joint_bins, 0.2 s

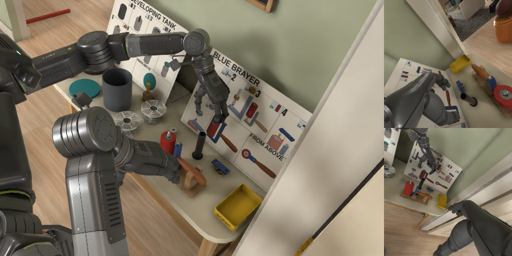R joints 143 64 -70 123 -73 110 -117, 328 -252 309, 0 0 -100, 100 0 0, 96, tips 15 -12 123, 21 106 124, 4 106 125, -13 107 122, -28 104 102. L joints 112 6 -78 43 109 -77 -34, 639 -23 183, 0 0 -100, -31 95 0, 61, tips 15 -9 125, 24 -85 126, 6 -85 125, -10 -40 66, -22 -39 60. Torso joints 181. Base. Camera 160 -613 887, 41 56 -72, 88 -46 15

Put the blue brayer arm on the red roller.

128 128 128 128 128 128 128 255 128 128 128 128 128 128 128 128 128 128 128 128 128 128 128 128 128 128 128 128 128 128 165 128 128 128 128 128 128 128 128 128 128 128 128 128 128 128 128 128 127 128
